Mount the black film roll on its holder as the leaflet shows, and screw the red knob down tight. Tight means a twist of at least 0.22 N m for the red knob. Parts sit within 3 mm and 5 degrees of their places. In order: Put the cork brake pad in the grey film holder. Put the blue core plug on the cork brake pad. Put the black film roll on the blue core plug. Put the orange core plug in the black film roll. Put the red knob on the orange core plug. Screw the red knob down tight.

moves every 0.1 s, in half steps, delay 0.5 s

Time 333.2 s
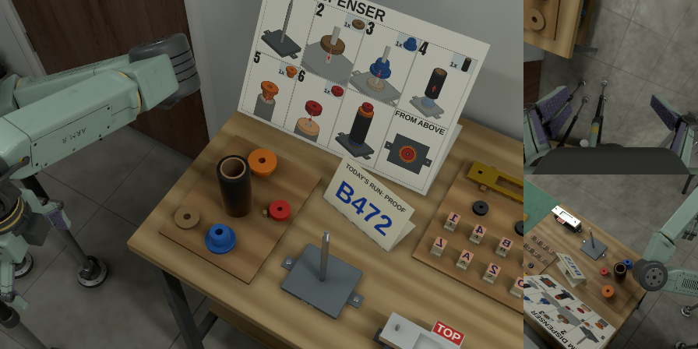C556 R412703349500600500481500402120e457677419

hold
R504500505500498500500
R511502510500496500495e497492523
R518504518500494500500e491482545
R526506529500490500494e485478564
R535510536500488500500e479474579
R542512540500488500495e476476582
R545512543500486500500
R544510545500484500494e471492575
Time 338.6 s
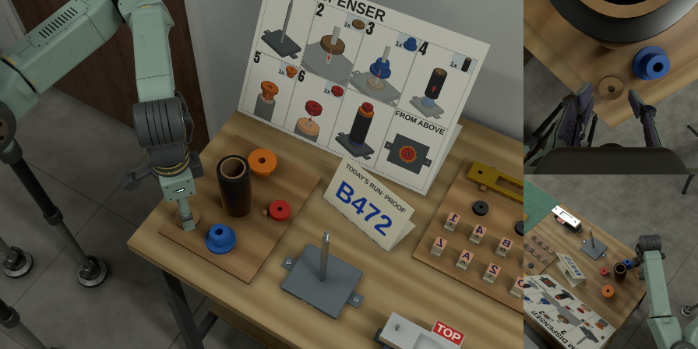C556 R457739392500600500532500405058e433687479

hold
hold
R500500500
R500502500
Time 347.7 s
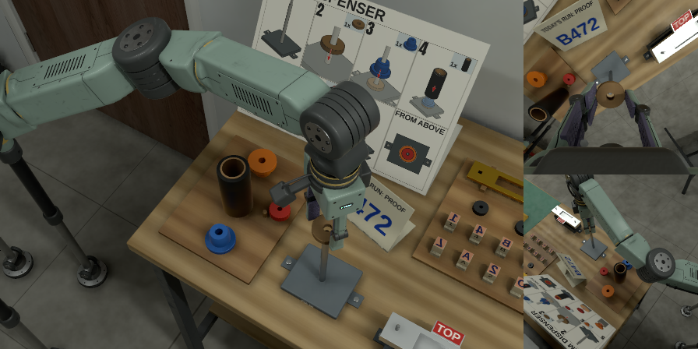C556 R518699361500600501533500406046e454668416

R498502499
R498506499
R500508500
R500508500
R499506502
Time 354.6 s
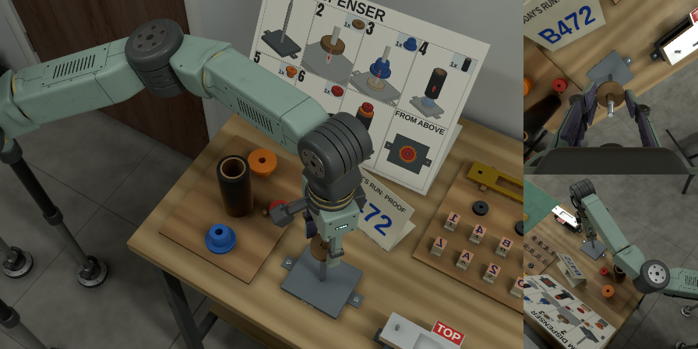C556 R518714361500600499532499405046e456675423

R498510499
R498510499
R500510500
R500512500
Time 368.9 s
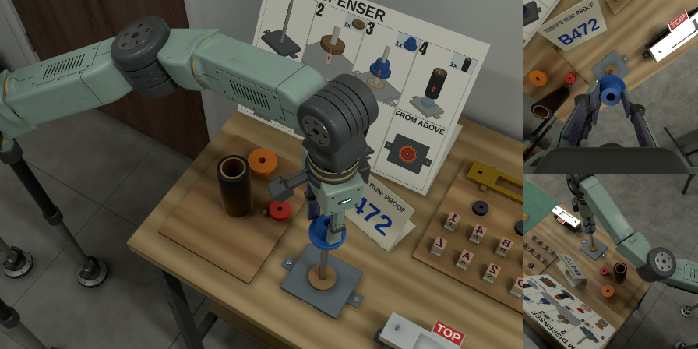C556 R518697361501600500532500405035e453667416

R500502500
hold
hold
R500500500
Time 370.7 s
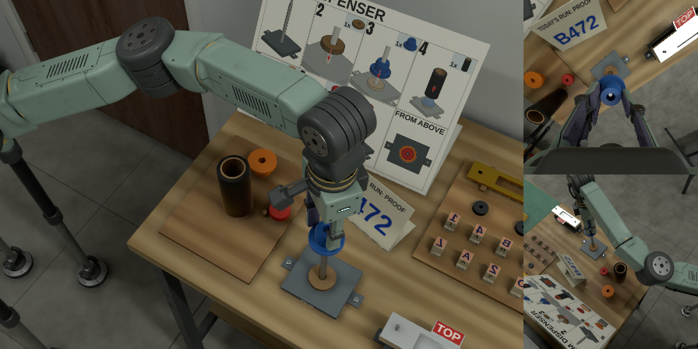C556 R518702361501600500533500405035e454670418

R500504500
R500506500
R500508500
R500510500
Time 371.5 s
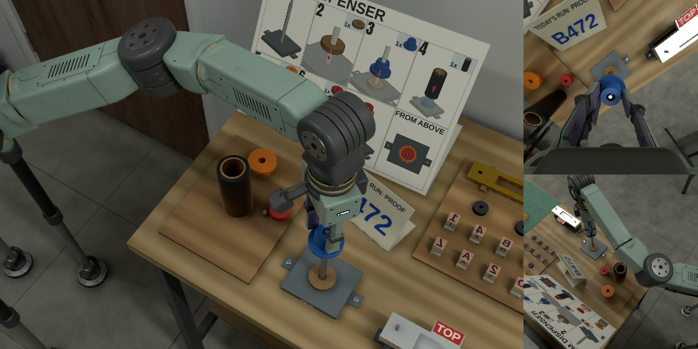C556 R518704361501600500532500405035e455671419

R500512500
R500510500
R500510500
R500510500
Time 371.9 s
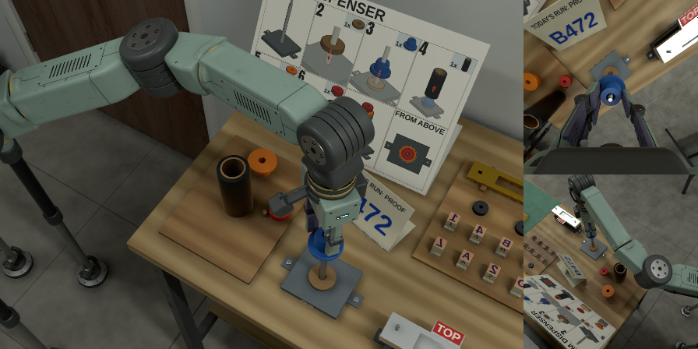C556 R518706361501600500533500405035e455672420

R500510500
R500510500
R500510500
R500510500
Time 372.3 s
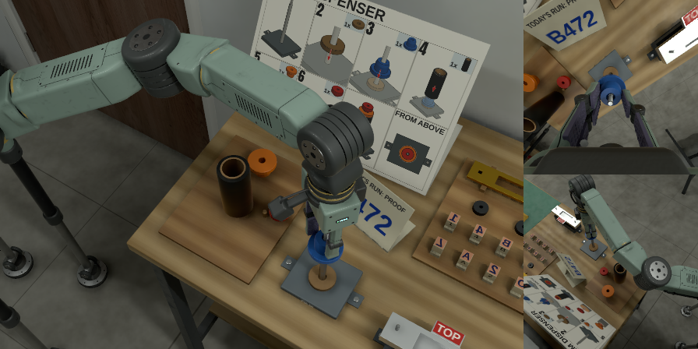C556 R518709361501600500533500405035e455673421

R500512500
R500512500
R500510500
R500510500
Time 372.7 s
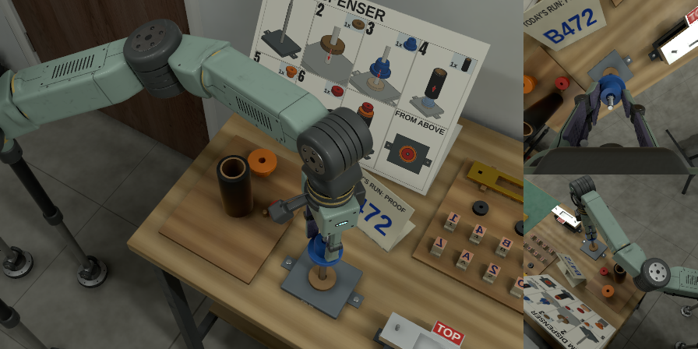C556 R518711361501600500532500405035e455674422

R500510500
R500510500
R500510500
R500512500
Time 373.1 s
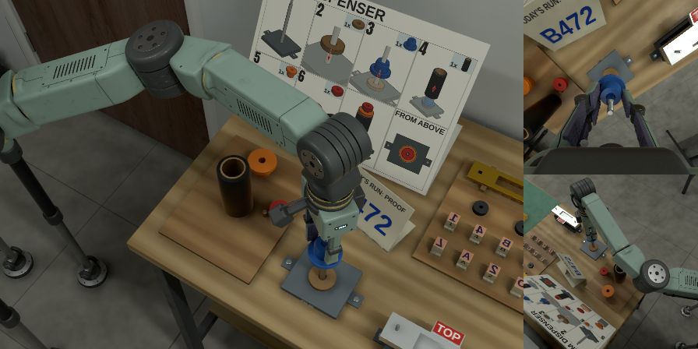C556 R518713361501600500533500405035e456675423

R500512500
R500510500
R500510500
R500510500
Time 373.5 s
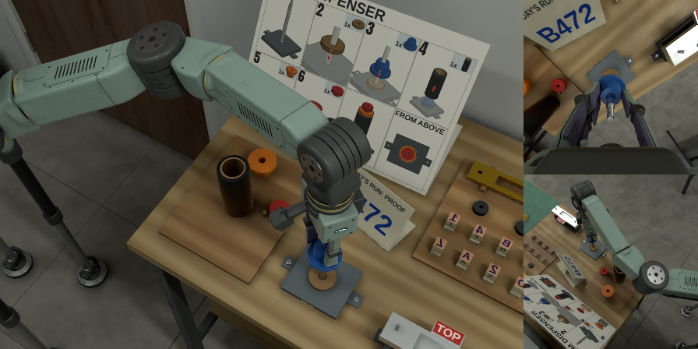C556 R518716361500600500533500405035e456676423

R500512500
R500512500
R500510500
R500510500
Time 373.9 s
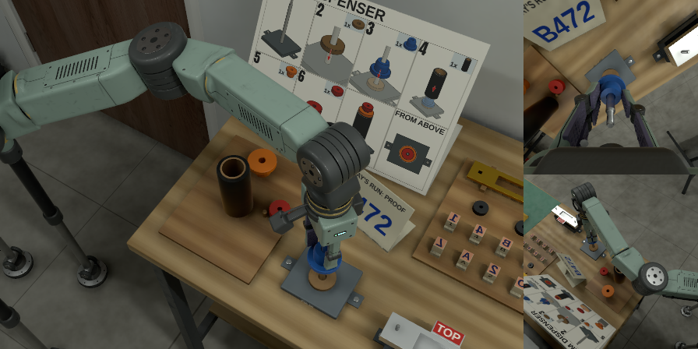C556 R518718361501600500533500405035e456678424

R500510500
R500510500
R500510500
R500510500
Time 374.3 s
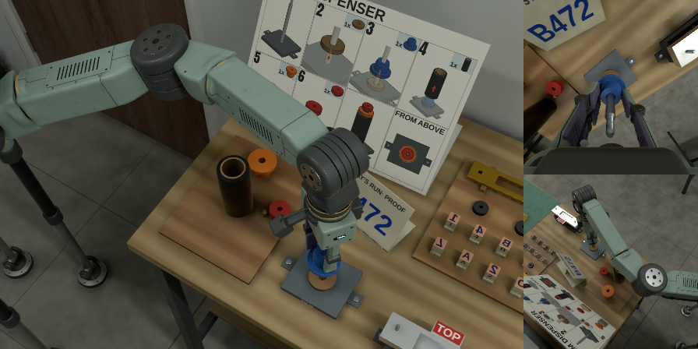C556 R518721361500600500532500405035e457679425

R500510500
R500508500
hold
hold
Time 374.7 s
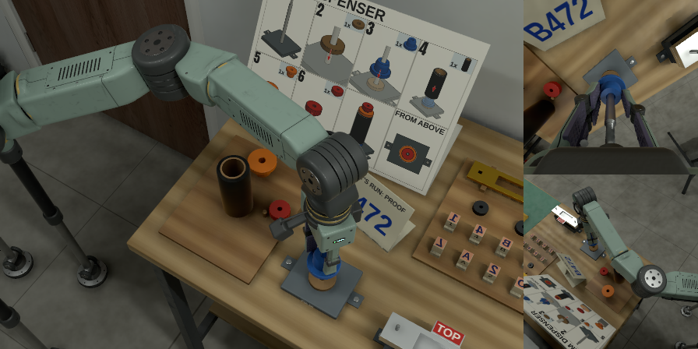C556 R518723361501600500533500405035e457680425

R500500500
hold
R500500500500500500515
R500500500500500500513
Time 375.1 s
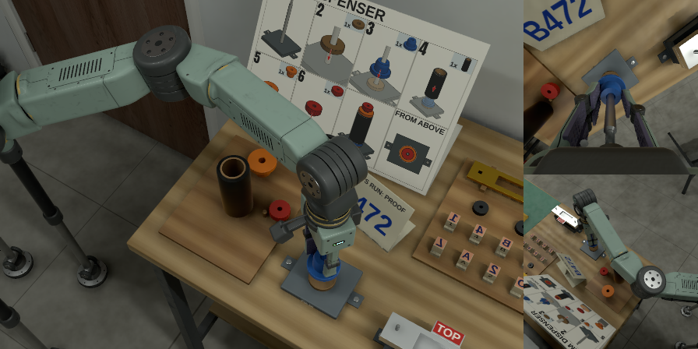C556 R518725361501600500533500405035e457681426

hold
hold
hold
hold
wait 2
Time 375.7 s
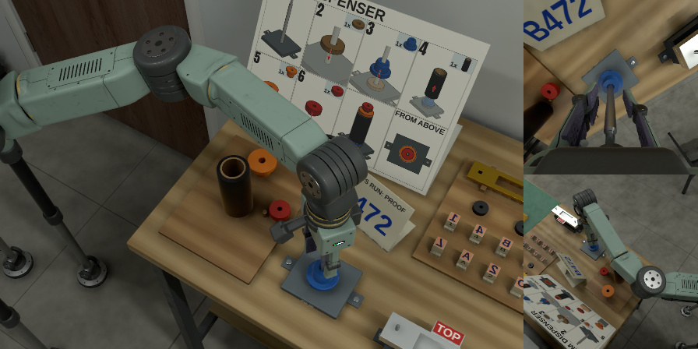C556 R518725361501600500533500405044e457681426

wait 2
R498496499500500500505
R496490498
R495480497500500500506
R493472496
R487466495499500502506
R482464495
R479464493500500500509
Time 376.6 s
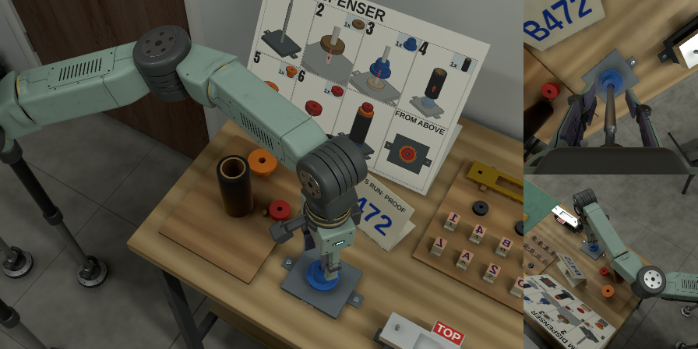C556 R517724361501600500533500405051e457681426

R472464493
R471466492500500500508
R474472493
R478478495499500502504
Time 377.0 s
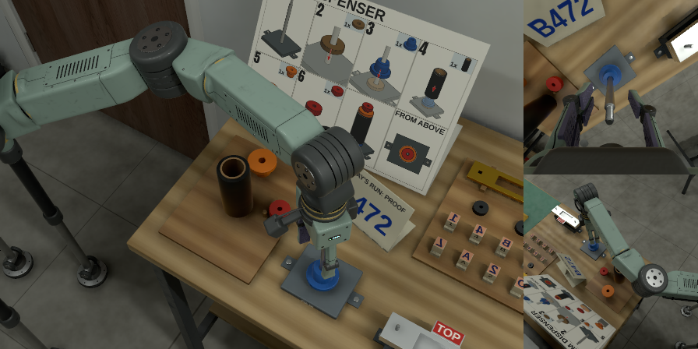C556 R515718360500600500533500405061e456678425

R483482498
R489488499
hold
hold
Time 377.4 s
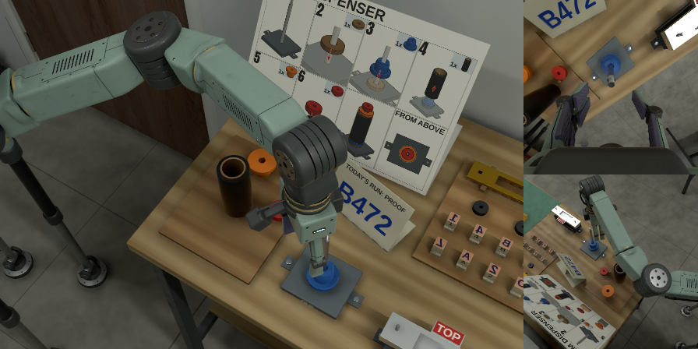C556 R509710358500600500533500405072e455674426

hold
R495500509
R489500517
R484498528
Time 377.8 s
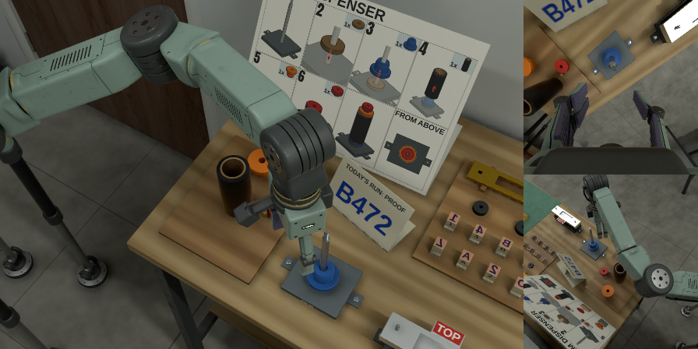C556 R506707358500600499533499405074e454672427

R477498536
R472498546502500501500
R468496553
R468494553
R464494556500500500500
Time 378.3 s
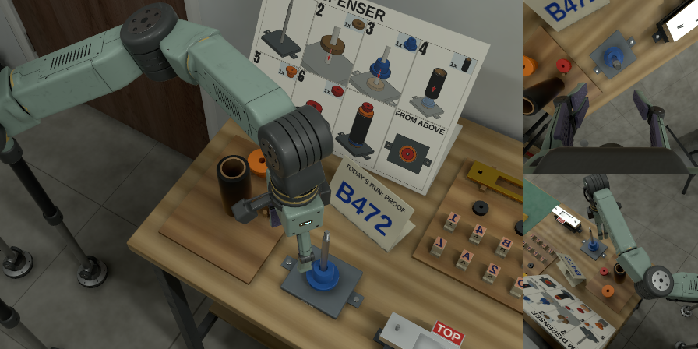C556 R505707360500600499533499405074e454672430

R466496557
R468496553
R467498551
R466500552502500501500
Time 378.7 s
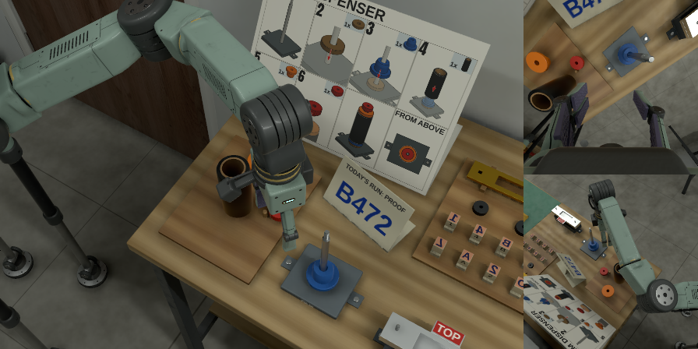C556 R499707369500600500533500405074e451672441

R469506552e463482551
R470512550e457478548
R474516545
R480516539
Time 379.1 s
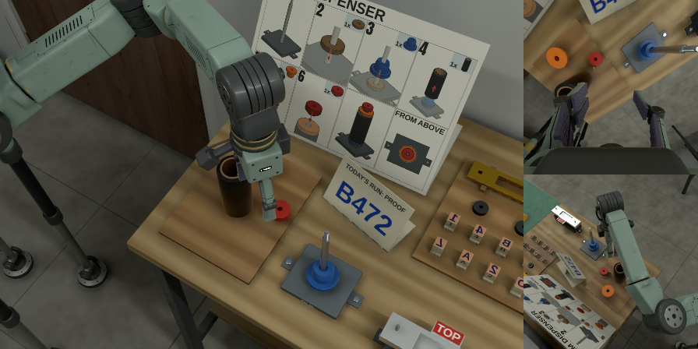C556 R492705381501600500532499405074e446672454

R484514530
R487510520
R493506510
hold
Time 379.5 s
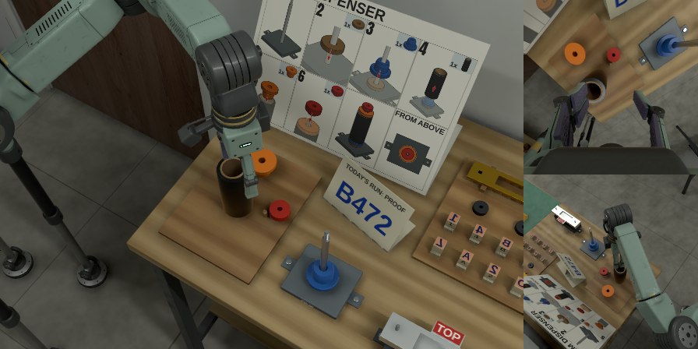C556 R485707392501600500533500405074e438669466

hold
hold
R500502500
R500508500500500500503
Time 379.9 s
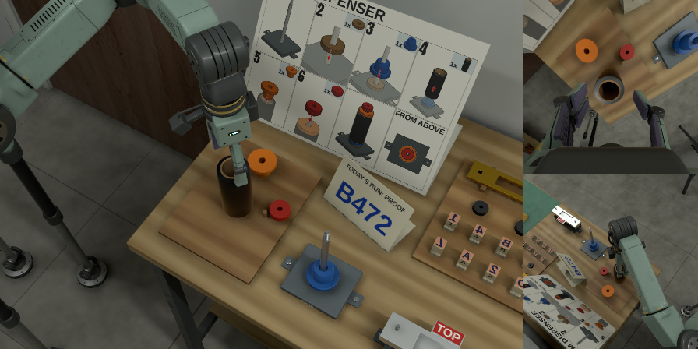C556 R481710399501600500533500405074e433671473

R500514500500500500503
R500518500500500500497
R500522500
R498526499500500500492
R498528499
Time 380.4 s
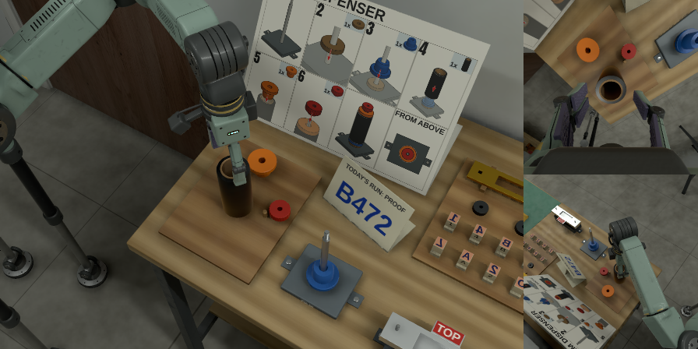C556 R480710399500600500532500405074e433672473

R500528500
R502524501
R500520500
R500516500
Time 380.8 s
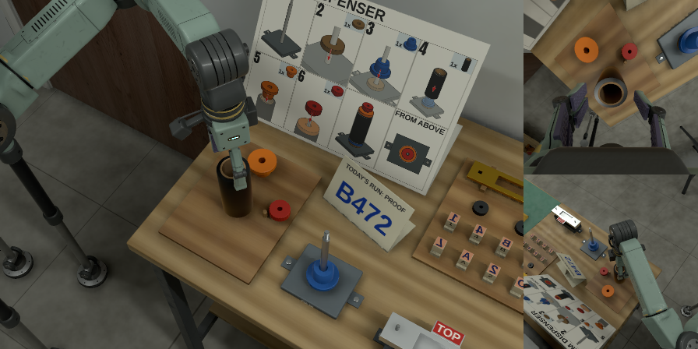C556 R480714399500600500532500405073e433674474

R500512500
hold
hold
hold
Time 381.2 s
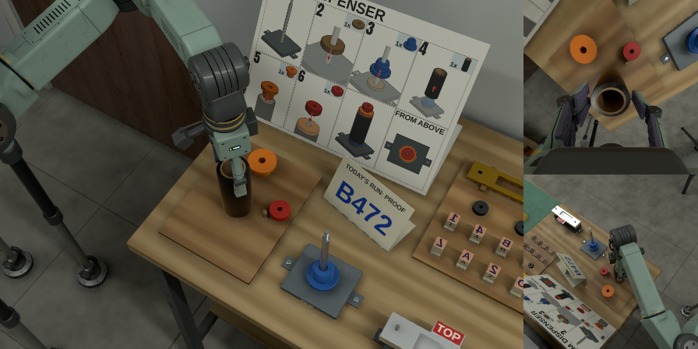C556 R480720399500600500532500405069e433676474

R500500500500500500478
hold
hold
hold
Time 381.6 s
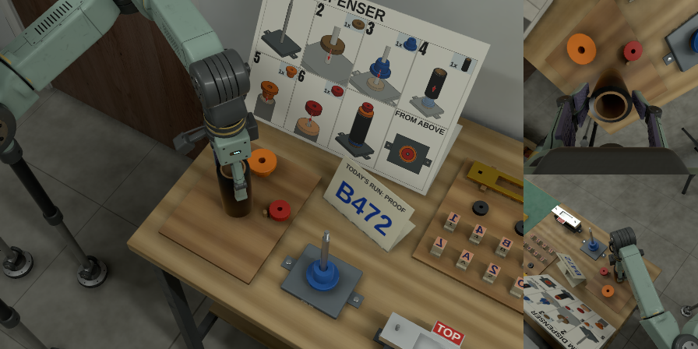C556 R480723399500600500532500405069e434678475

hold
hold
hold
hold
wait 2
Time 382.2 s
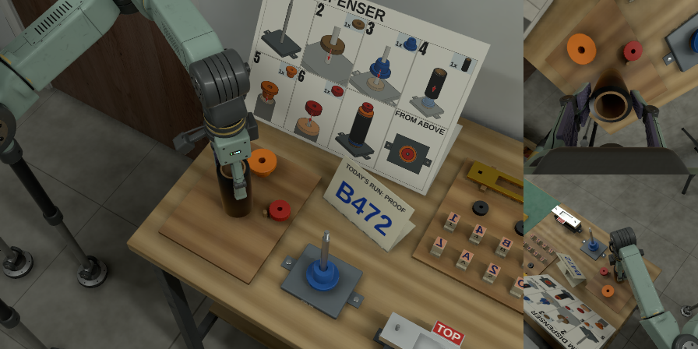C556 R480723399500600500532500405060e434678475

hold
hold
hold
hold
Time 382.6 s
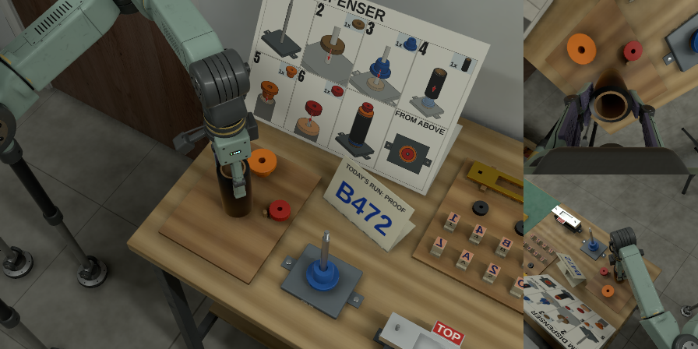C556 R480723399500600500532500405056e434678475

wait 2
R500490500
R500478500
R497462501
R498452499
R501444498
R505440496
R509438487
R515442479
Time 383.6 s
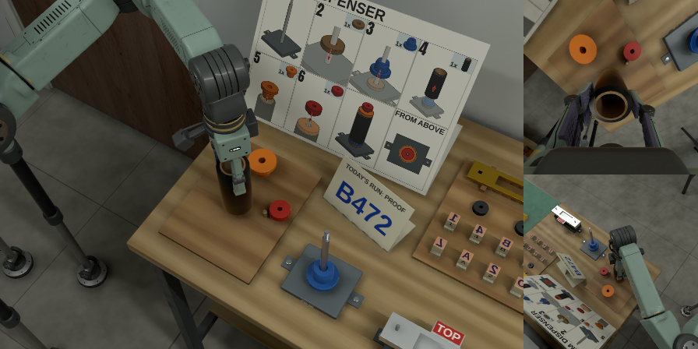C556 R480719399500600500532500405056e433677475

R519444476
R523444473
R522444475
R522442475
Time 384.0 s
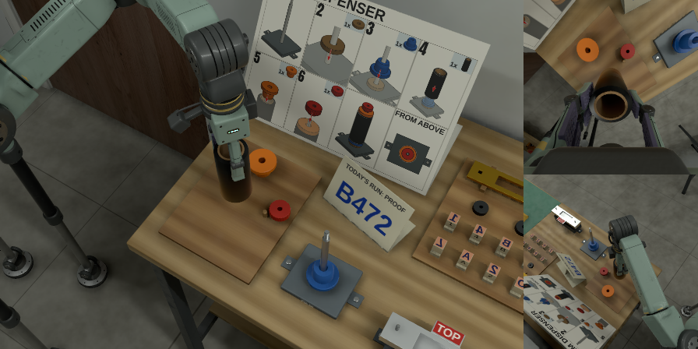C556 R481707399500600500533500405056e433671472

R524444472
R527454469
R534460464
R541468460
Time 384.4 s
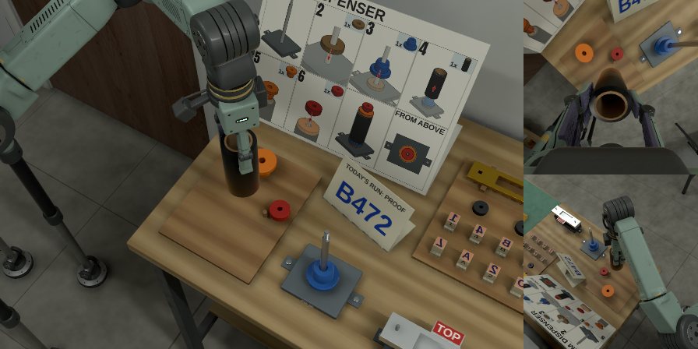C556 R485695393500600500532500405056e436665464

R542472458
R541472460
R542474458501500498500
R543478455e512486421
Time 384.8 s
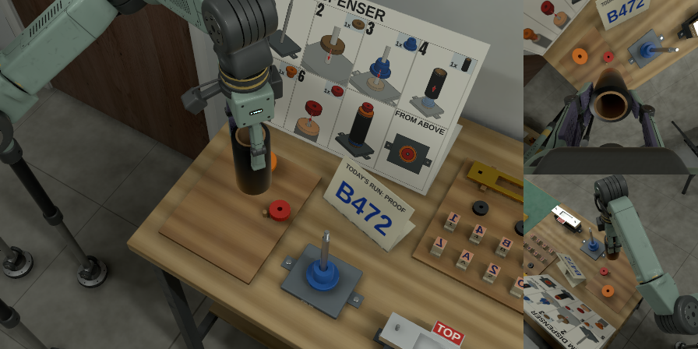C556 R491683387500600500532500405056e440659453

R546486454
R549494453e506492411
R549500453
R548502455e495500387
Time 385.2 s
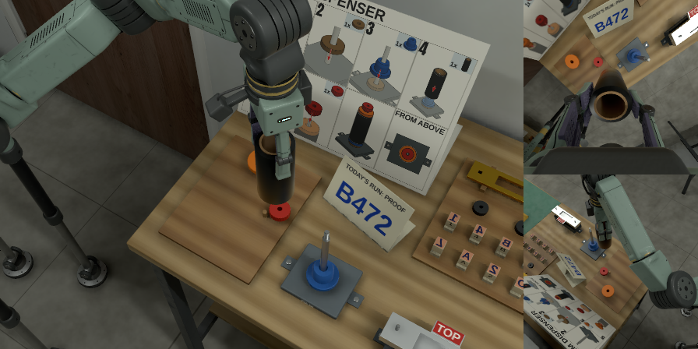C556 R500677378500600500532500405056e444656439

R539508464
R527510473
R516516486e497506467
R509518496
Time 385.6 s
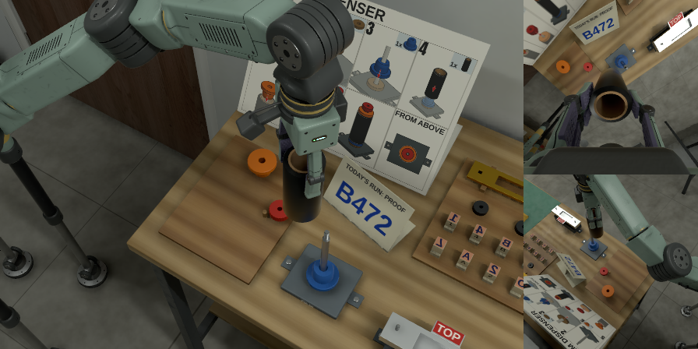C556 R510674368499600501532501405056e447654419

R502512501
hold
hold
hold
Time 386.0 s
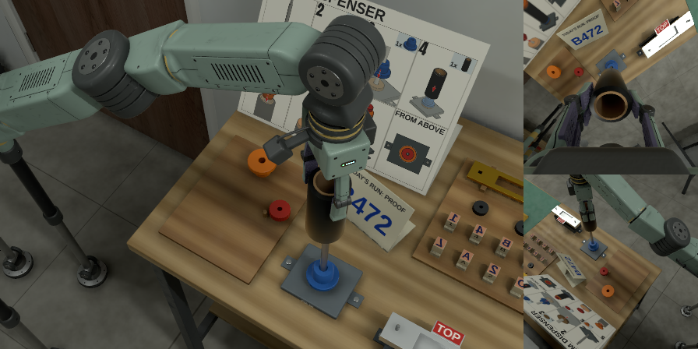C556 R517676361500600500532500405056e446656397

R499506502
R499514502
R497522501
R497530501
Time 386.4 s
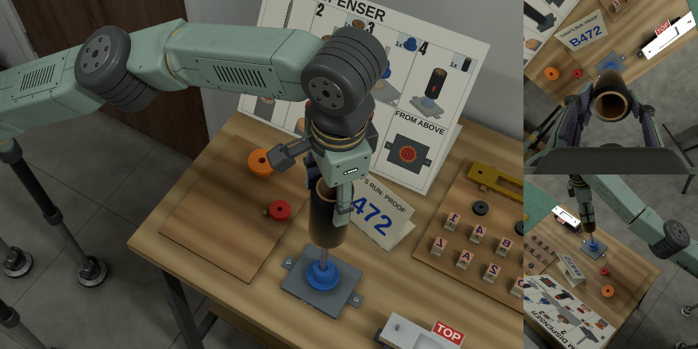C556 R518678360500600501532501405056e446656399

R496538500497500501500
R497542501
R497544501499500502500
R497542501
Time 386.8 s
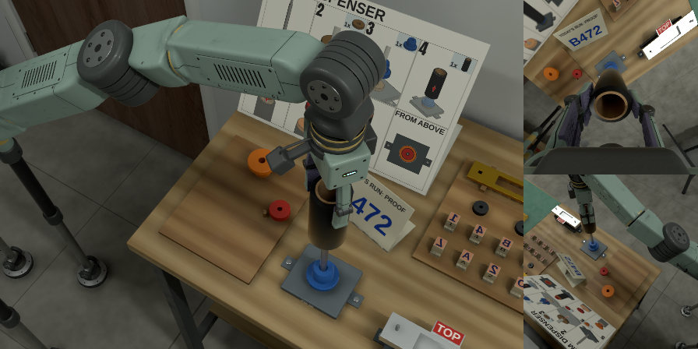C556 R518681361500600501532501405056e447656402

R498540499
R500542500
R500544500
R502544501e503508520
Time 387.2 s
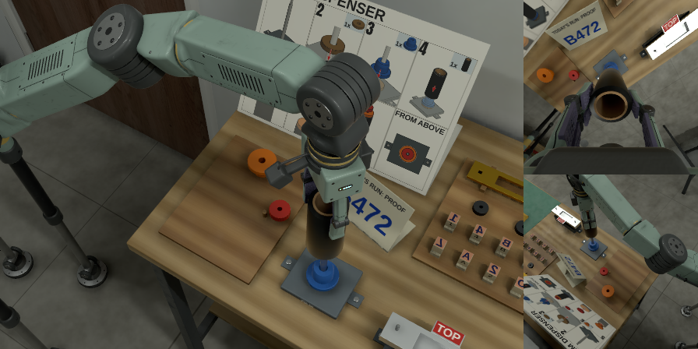C556 R517690361500600500532500405056e448657411

R500538500
R500534500
R502526501
R500516500
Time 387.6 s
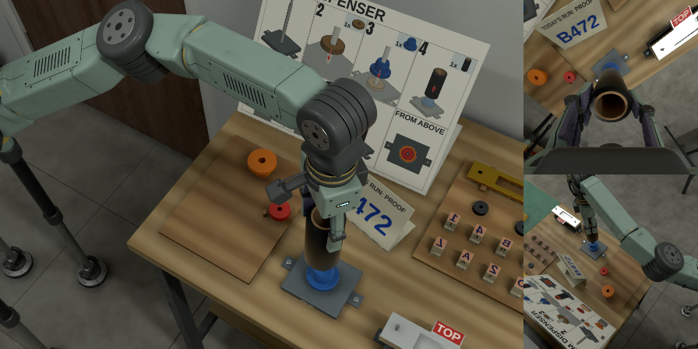C556 R517699361500600500532500405056e450660416

R500506500
hold
hold
hold
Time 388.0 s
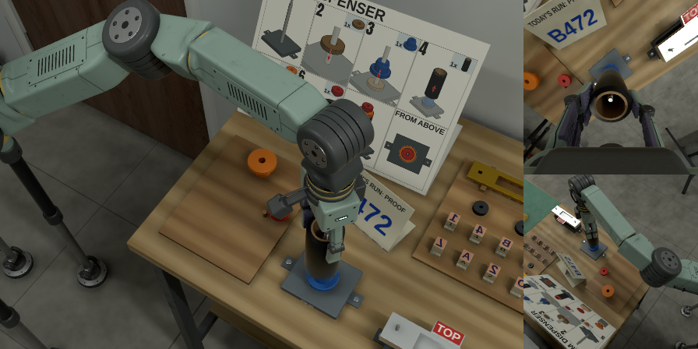C556 R517708361499600500532500405056e451662420

R498500499
R498504499
R500508500
R500508500
R500508500
R500508500
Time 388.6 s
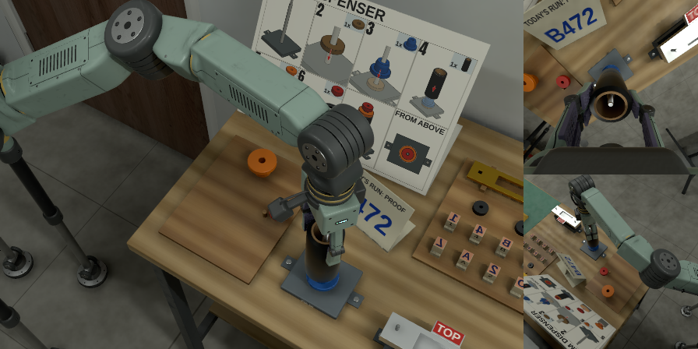C556 R517709361499600500532500405056e451663421

R500508500
R500508500
R500508500
R500508500
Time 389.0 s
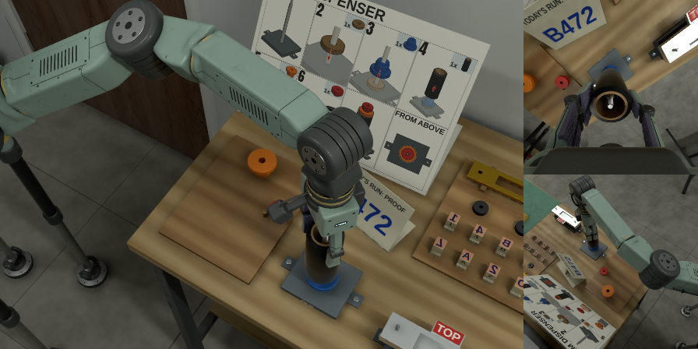C556 R517711361500600500532500405056e452664421

R500508500
R500508500
R498506499
R498504499
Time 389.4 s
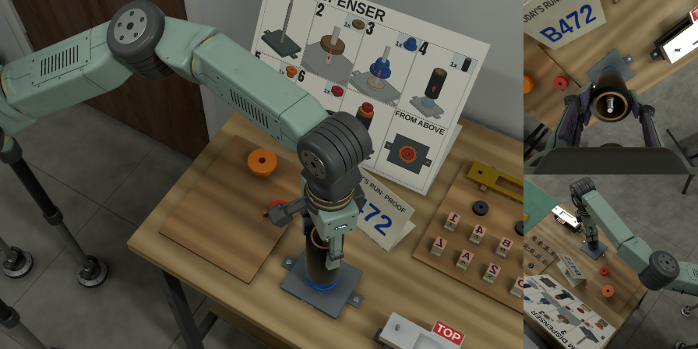C556 R517713361500600500532500405056e452664422

R500504500
hold
R500502500
R500502500
